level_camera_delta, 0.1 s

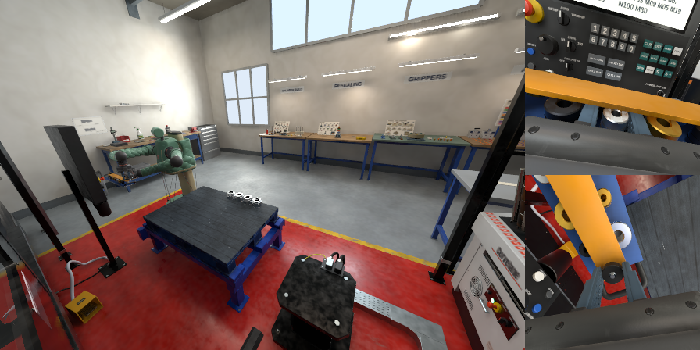R -1290 587 1484, -4 100 -8, 67 9 74, 29. L -1458 621 1568, -53 -9 -84, -85 1 53, 31. Base. Camera 1537, -2 39 92, 100 5 0

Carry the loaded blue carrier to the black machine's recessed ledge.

R500499501499503499487 L500493500500500501500 B500500500
